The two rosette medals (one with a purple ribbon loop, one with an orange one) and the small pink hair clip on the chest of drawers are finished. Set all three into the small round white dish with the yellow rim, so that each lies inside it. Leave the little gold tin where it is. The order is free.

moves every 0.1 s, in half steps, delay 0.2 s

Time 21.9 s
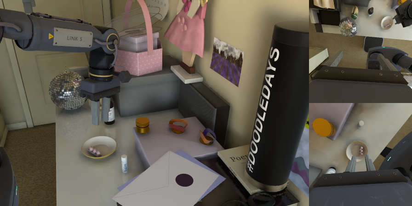C529 R461606414492599486447484417035e418527363 L406537459500600500531500405110e343511426

R610494502515488488500
R609498503515488488500
R608502505515490490500
R606506504514492491500
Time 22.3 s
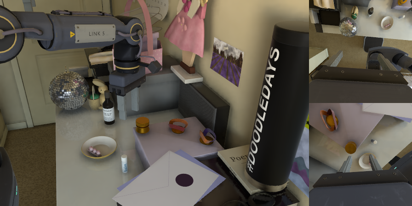C529 R483601415500600496453496412053e429531361 L406537459500600500531500405110e343511426

R593506504510494494500
R576506502507494495500
R555506502505496496500
R538506500504498497500
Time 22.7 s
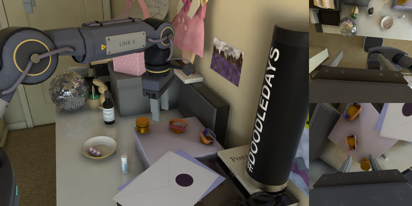C529 R505602416506600505458507409053e442541361 L406537459500600500531500405110e343511426

R523506499
R513504498
hold
R501498498
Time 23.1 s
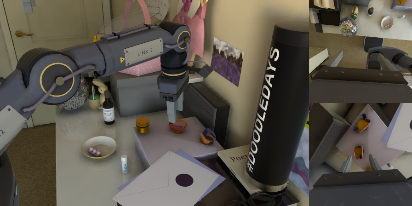C529 R514603417507599507460510409053e449550362 L406537459500600500531500405110e343511425

hold
hold
R497514501500498500500
R497528505499496502500
